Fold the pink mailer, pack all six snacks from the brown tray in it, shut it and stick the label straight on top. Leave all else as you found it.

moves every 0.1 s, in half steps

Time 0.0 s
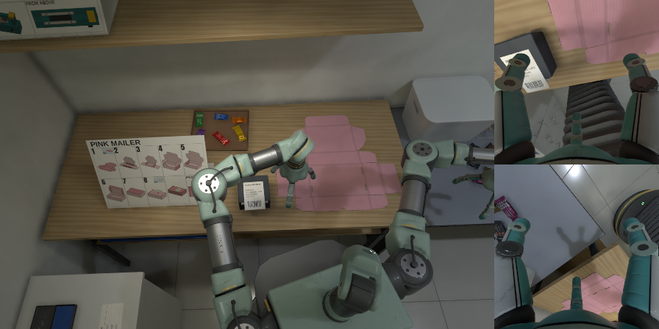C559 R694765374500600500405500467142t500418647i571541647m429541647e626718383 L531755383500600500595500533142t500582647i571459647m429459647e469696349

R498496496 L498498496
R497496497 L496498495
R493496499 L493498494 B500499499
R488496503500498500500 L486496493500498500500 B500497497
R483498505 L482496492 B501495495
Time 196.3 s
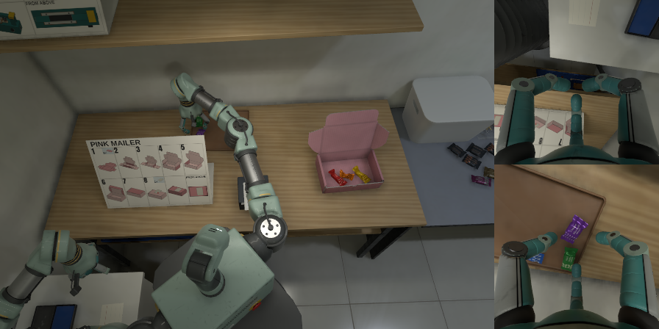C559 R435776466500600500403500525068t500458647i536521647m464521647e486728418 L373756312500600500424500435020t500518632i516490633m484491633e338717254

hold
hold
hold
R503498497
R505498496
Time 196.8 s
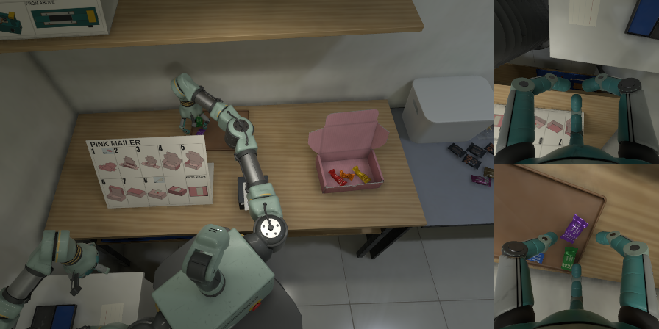C559 R435777466500600500403500525068t500458647i536521647m464521647e486728418 L373756312500600500424500435020t500518632i516490633m484491633e338717254

hold
hold
hold
R508506493498472501500t500502500i498499500m502499500
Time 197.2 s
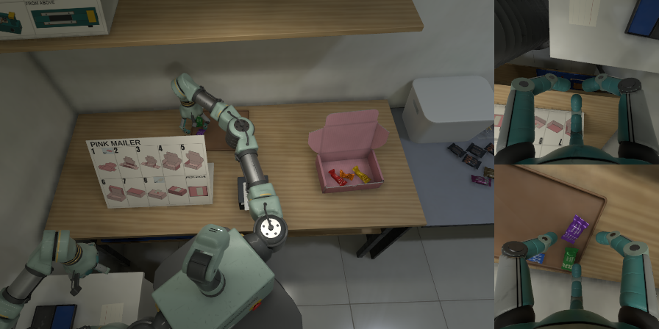C559 R435777466500600500403500525068t500458647i536521647m464521647e487728418 L373756312500600500424500435020t500518632i516490633m484491633e338717254

R513514490498444501500t500504499i494497499m506497499
R518522490498422501500t500502500i498499500m502499500
R518524490500414500500
R517526493500412500500
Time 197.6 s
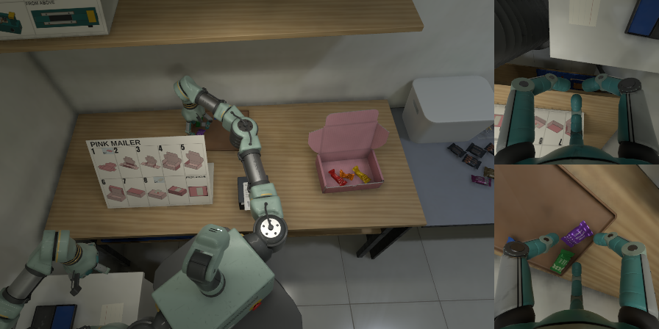C559 R437780464500600500401500488062t500461646i533519646m467519647e491730419 L373756312500600500424500435020t500518632i516490633m484491633e338717254

R515524493500412500500
R513524494500412500500
R513526494500418500500
R511536495500442500500
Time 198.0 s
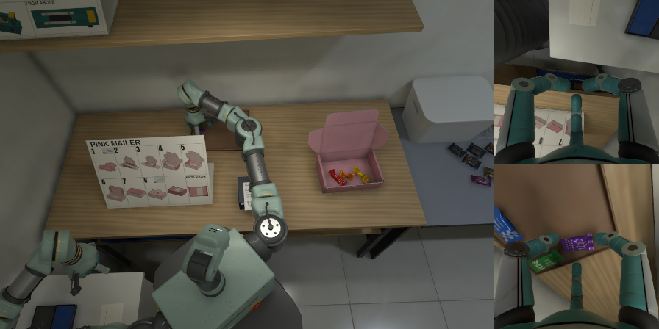C559 R439785464500600500419500442062t500461647i534519646m466520647e494731420 L373756312500600500424500435020t500518632i516490633m484491633e338717254

R507544496
R505536496500490500500
hold
hold
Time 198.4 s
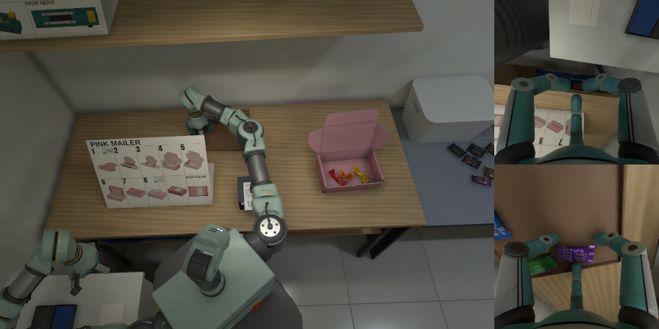C559 R440791464501600500428500431062t500461647i534519646m466520647e496734420 L373756312500600500424500435020t500518632i516490633m484491633e338717254

hold
hold
R500498500t500508500i493496500m507496500
R499500503t500512500i490494500m510494500
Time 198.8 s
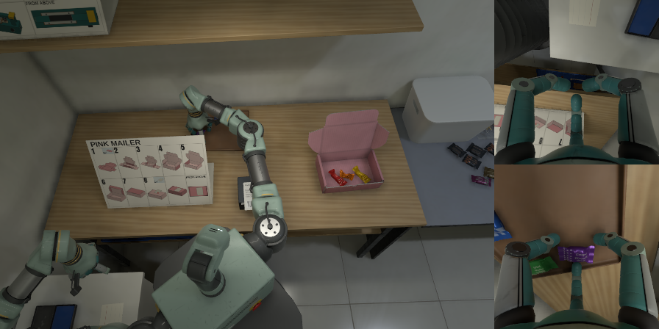C559 R440791464500600500427500431055t500465647i531518647m469518647e496734420 L373756312500600500424500435020t500518632i516490633m484491633e338717254

Rt500512500i490494500m511494500
Rt500512500i489494500m511494500
R502498499t500512500i489494500m511493500
Rt500513500i489494500m511493500
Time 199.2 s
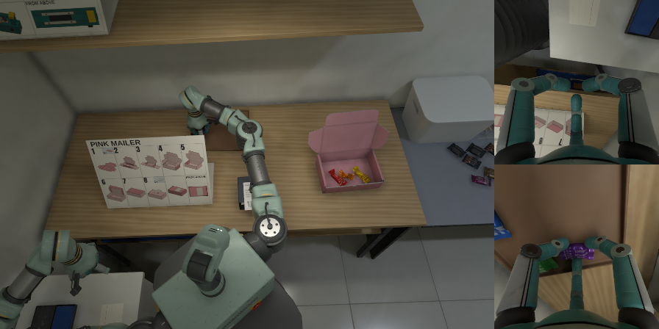C559 R439791464500600500427500431030t500479647i520511647m479513648e495735420 L373756312500600500424500435020t500518632i516490633m484491633e338717254

Rt500507499i493497499m508495498
Rt500509496i489495495m513492494
Rt500514493i482491490m521487489
Rt500517492i479488488m524485486
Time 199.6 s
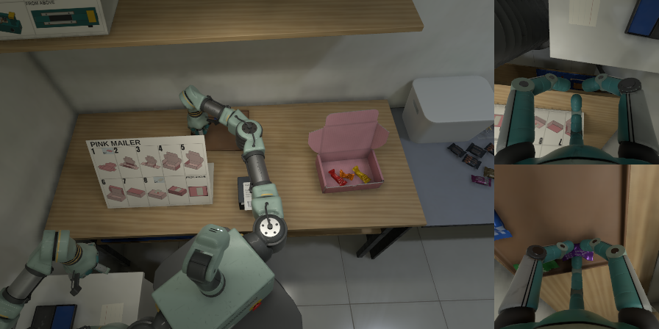C559 R440791464500600500427500431012t500488645i512506645m486509646e495735420 L373756312500600500424500435020t500518632i516490633m484491633e338717254

Rt500514493i481490489
Ri485493491m517489489
Ri486494492m516490490
hold
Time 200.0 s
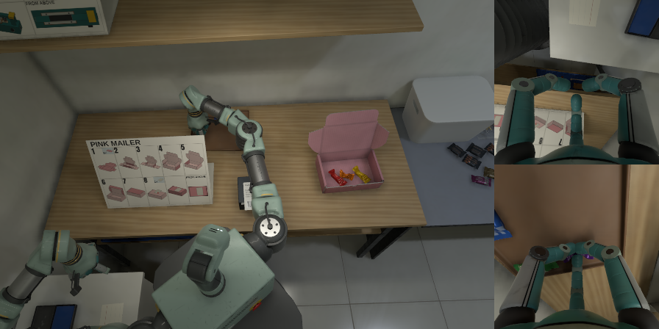C559 R440791464501600500427500431002t500491644i506500642m490507645e495735420 L373756312500600500424500435020t500518632i516490633m484491633e338717255

R501496497501498502500i489497494
R501494497
hold
R501494497
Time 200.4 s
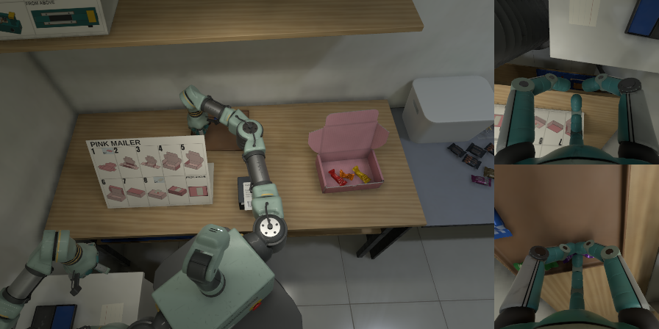C559 R440791464500600500428500431002t500491643i506500642m491507645e495734420 L373756312500600500424500435020t500518632i516490633m484491633e338717255

hold
hold
hold
hold
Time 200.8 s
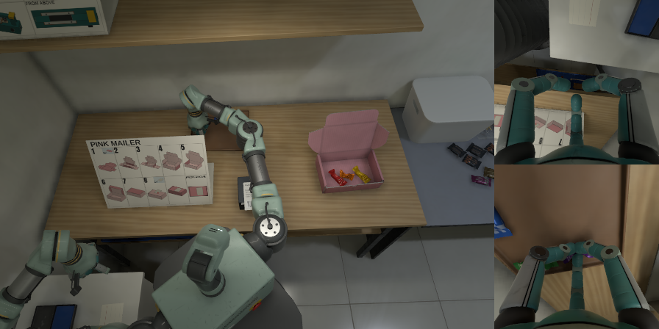C559 R439791464500600500428500431002t500492643i507500642m491507645e495734420 L373756312500600500424500435020t500518632i516490633m484491633e338717254

R505462494
R513426490500502500500m515489490
R542396474502504499500
R574394456502508499500
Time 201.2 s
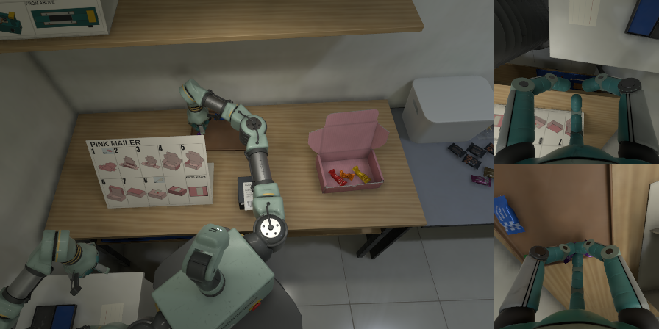C559 R443779462500600501427500432002t500492643i507500642m491507645e498729420 L373756312500600500424500435020t500518632i516490633m484491633e338717254

R611420438502512499500
R636452424501516502500
R650476418501518502500i488497493
R656482416501518502500
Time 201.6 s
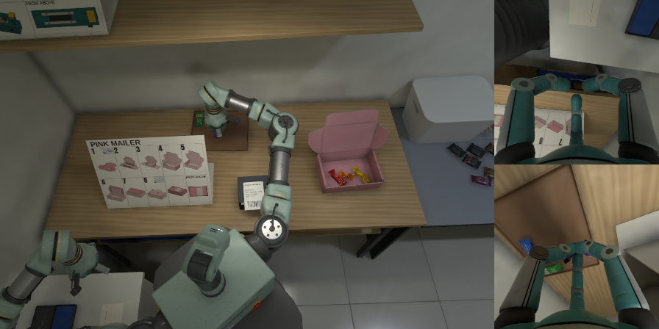C559 R465771450499600502421501438002t500492643i507500642m491507645e524725420 L373756312500600500424500435020t500518632i516490633m484491633e338717254

R657484413500520500500
R657484411500520500500
R658486409500520500500
R659486411500518500500
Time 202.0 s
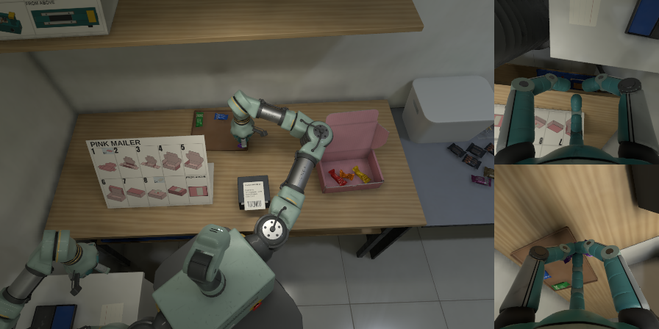C559 R491769436499600504415501447002t500492643i507500642m491507645e552727411 L373756312500600500424500435020t500518632i516490633m484491633e338717255

R659484413500518500500t500509495
R658484415500518500500
R655484414500520500500
R653486413502520499500
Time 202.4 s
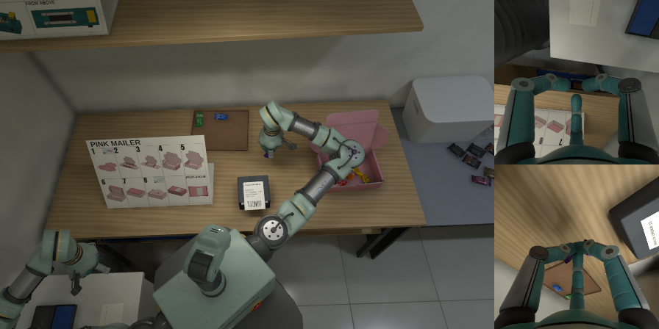C559 R517766423498600505410501457002t500492643i507500642m492508645e575730394 L373756312500600500424500435020t500518632i516490633m484491633e338717255

R651486413502520499500
R650486418502518499500e597512353 Le501498502
R654488429500518500500e586494339 Le501498504
R660492442500518500500
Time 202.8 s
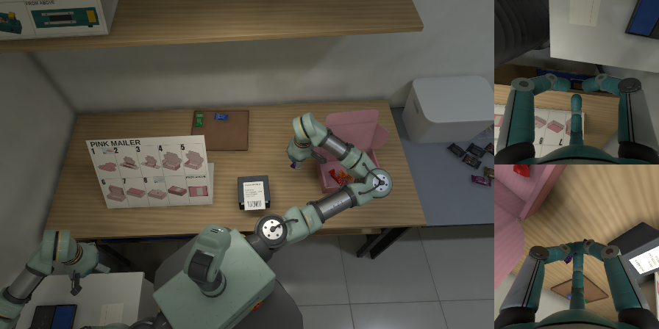C559 R542765410498600506406500467002t500492643i507500642m492508645e593733370 L373756312500600500424500435020t500518632i516490633m484491633e338717255

R666498463502520499500
R671504478502518499500
R678506493504518499500
R680504501502518499500e515488407
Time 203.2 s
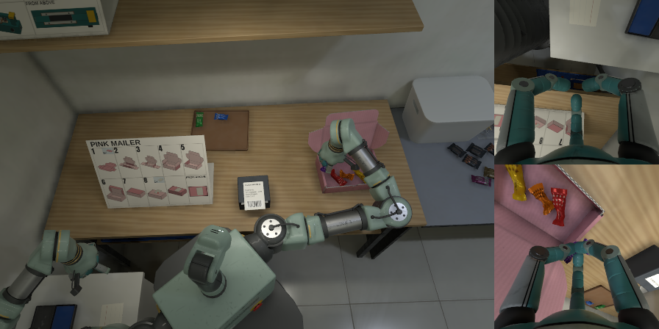C559 R571766407498600507403500477002t500492643i507500642m492508645e601731345 L373756312500600500424500435020t500518632i516490633m484491633e338717255

R681504502504520499500
R668504500502518499500
R619502499502514499500
R562500497
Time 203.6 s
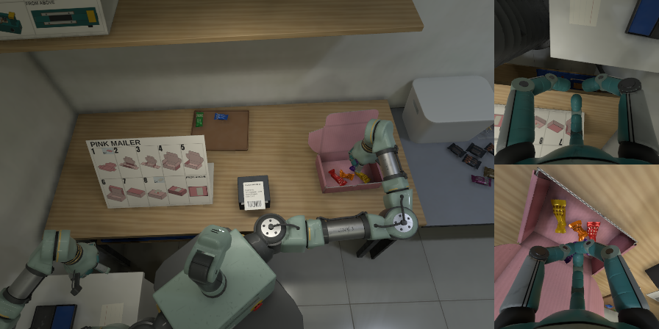C559 R596767407498600508401499486002t500492643i507499642m492508645e602728335 L373756312500600500424500435020t500518632i516490633m484491633e338717255

R520498498501502497500
hold
hold
hold
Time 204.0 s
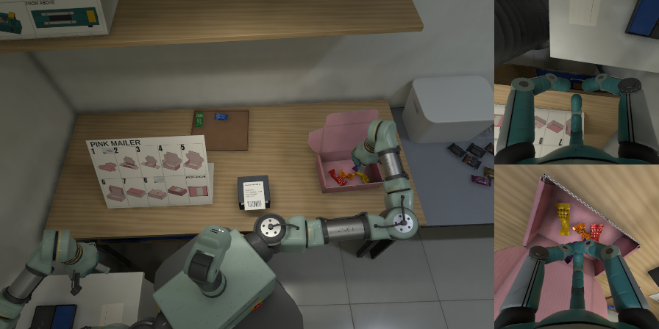C559 R597767407499600509401500487002t500492643i507499642m492508645e602728335 L373756312500600500424500435020t500518632i516490633m484491633e338717255

hold
hold
R498498501
R496496501
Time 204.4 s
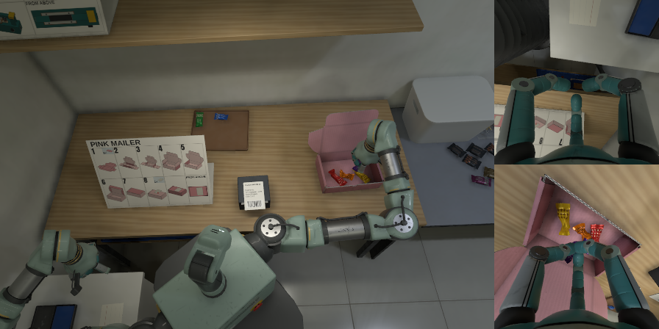C559 R597767407499600509401500487002t500492643i507499642m493508645e602728335 L373756312500600500424500435020t500518632i516490633m484491633e338717255

hold
hold
hold
hold
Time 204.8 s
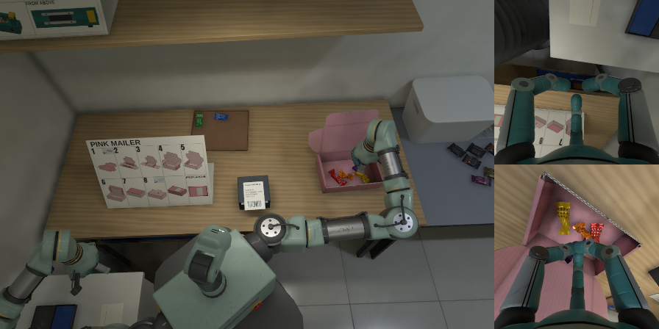C559 R597767408499600509401500487002t500492643i507499642m493508645e602728335 L373756312500600500424500435020t500518632i516490633m484491633e338717255

hold
hold
hold
hold
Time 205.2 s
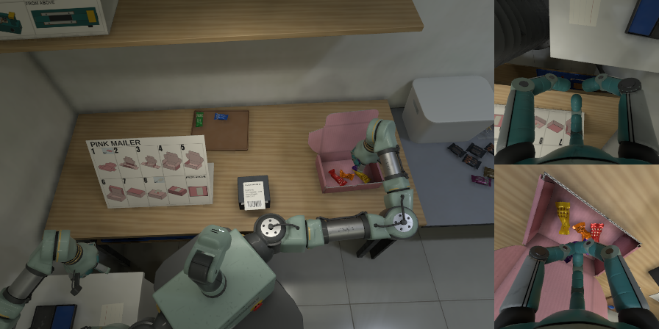C559 R597767408499600509401500487002t500492643i507499642m492507645e602728335 L373756312500600500424500435020t500518632i516490633m484491633e338717255

hold
R494538508
R489576518
R489600526e498570521
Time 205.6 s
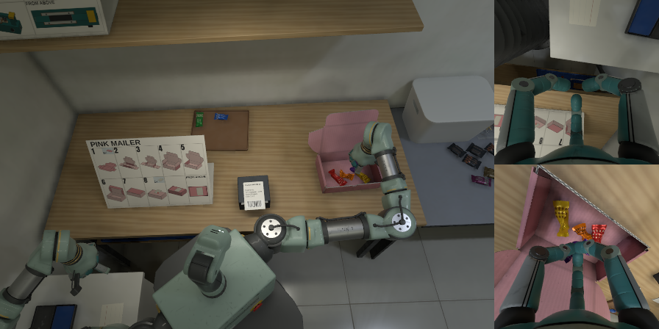C559 R596774410499600509401500487002t500492643i507499642m492507645e602731336 L373756312500600500424500435020t500518632i516490633m484491633e338717255

R494596527
R496578522
R497556516
R499532509
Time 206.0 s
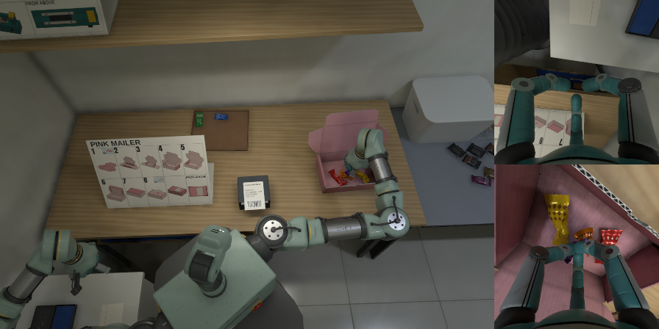C559 R595787414499600508401500487002t500492643i507499642m492508645e602740339 L373756312500600500424500435020t500518632i516490633m484491633e338717255

hold
Rt500510495
hold
hold
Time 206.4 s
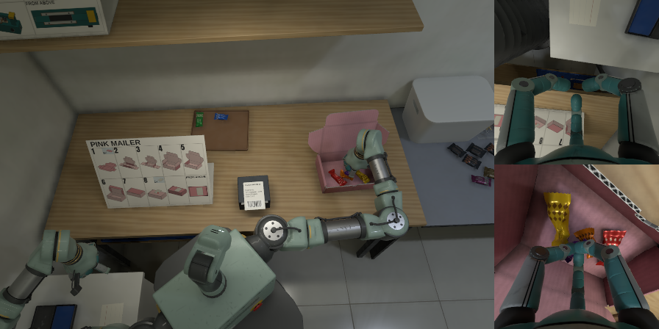C559 R595788414499600509401500487002t500492644i507499642m493508645e601741340 L373756312500600500424500435020t500518632i516490633m484491633e338717255

hold
Rm514488489
Ri487497493
hold
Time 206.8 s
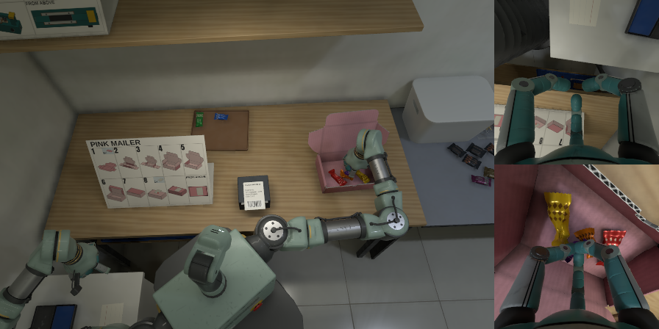C559 R595788414499600509401500487002t500492644i507499642m493508645e601741340 L373756312500600500424500435020t500518632i516490633m484491633e338717255

hold
hold
hold
R501498496t500508495i489497494m512488490
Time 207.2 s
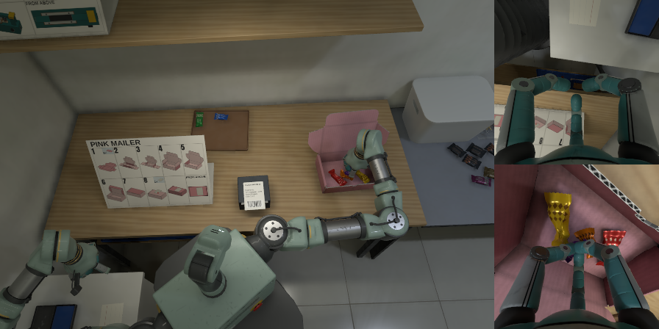C559 R595788414499600509401500487002t500492644i507499642m493509645e601741340 L373756312500600500424500435020t500518632i516490633m484491633e338717255

R502494493t500496500i501504500m501495496
R502480493t500478503i519514504m482506501
R500462494t500468503i529520505m471513503
R500438492t500470501i528521503m472515502
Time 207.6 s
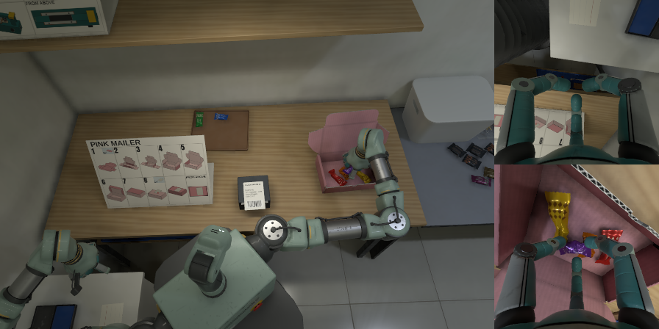C559 R596785413499600509401501487047t500467647i527513646m474515647e602740339 L373756312500600500424500435020t500518632i516490633m484491633e338717255

R496418487t500485500i516512501m483509501e502462499
R489402472t500496500i505505500m494503500e502452487 Le500498500
R474398458
R429422459503506501500t500501500i499499500m501500500
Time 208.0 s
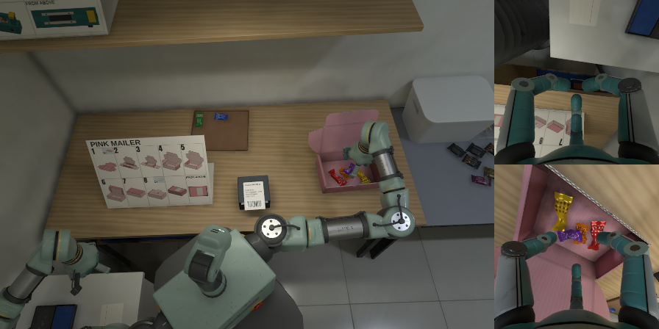C559 R593770409499600509401501487069t500458647i536521647m463521647e602732337 L373756312500600500424500435020t500518632i516490633m484491633e338717255

R378452473505512503500
R347478487506516505500
R339486494506518505500e491532566
R338486496506520505500e486524588
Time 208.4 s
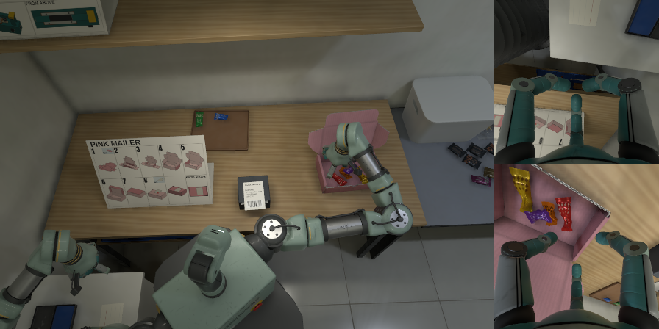C559 R569766407499599512400500496068t500458646i536521647m464521647e602733341 L373756312500600500424500435020t500518632i516490633m484491633e338717255

R335486501506520505500e479512607
R333490514506520505500e466506632
R332496533506518506500
R337502555506518506500
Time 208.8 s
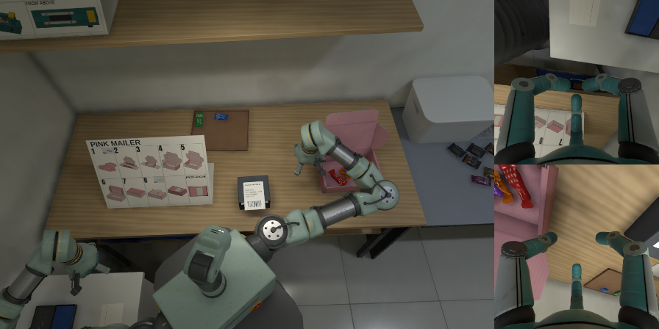C559 R541765410499599516400497507068t500458646i536521647m464521647e597735361 L373756312500600500424500435020t500518632i516490633m484491633e338717255

R344506571506518506500
R352508582506518505500
R353508586506518505500
R354510589506518505500
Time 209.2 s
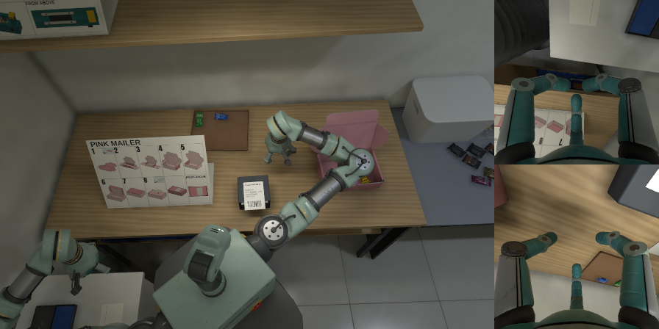C559 R516766424498598519402495518068t500458646i536521647m464521647e582732387 L373756312500600500424500435020t500518632i516490633m484491633e338717255

R355512591508520506500
R356510591508520506500
R358508590508520506500e368482593
R358508588508518504500e366480581
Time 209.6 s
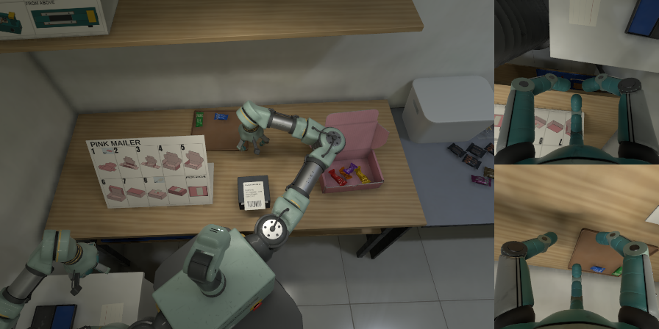C559 R492769440498597522405492529068t500458646i536521647m464521647e561729406 L373756312500600500424500435020t500518632i516490633m484491633e338717255

R358508590508518504500e359486573
R359508592508518504500e356492562
R362510595508516504500
R368516600508514504500
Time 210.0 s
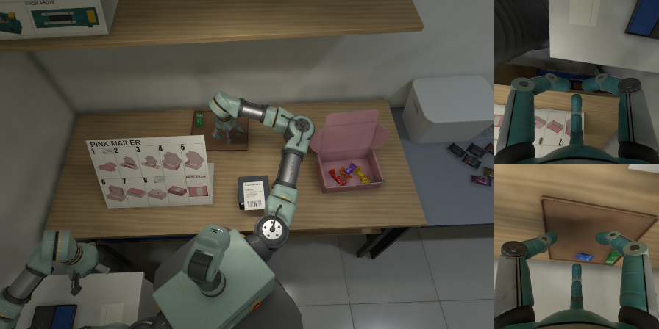C559 R468771456499597525408489538068t500458646i536521647m464521647e538726417 L373757312500600500424500435020t500518632i516490633m484491633e338717254

R375520602506512505500
R377524603505510503500
R379526603505510503500
R389526595505508503500
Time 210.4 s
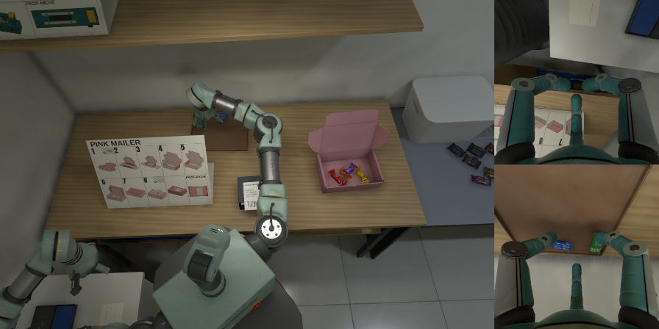C559 R447775473500596527411487543068t500458646i536521647m464521647e511728421 L373756312500600500424500435020t500518632i516490633m484491633e338717254

R405522584505508503500
R436516558
hold
hold
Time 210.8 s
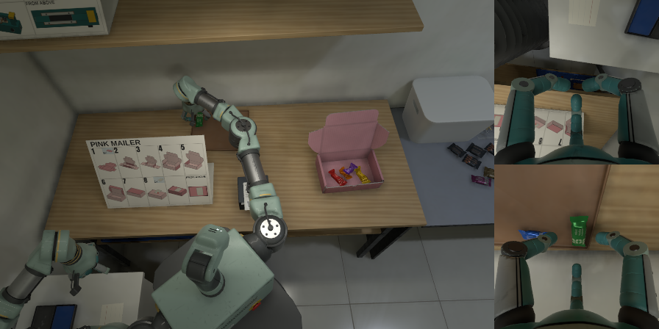C559 R436778482500596528412486546068t500458646i536521647m464521647e490729419 L372757312500600500424500435020t500518632i516490633m484491633e338717254

hold
hold
R502498499
hold
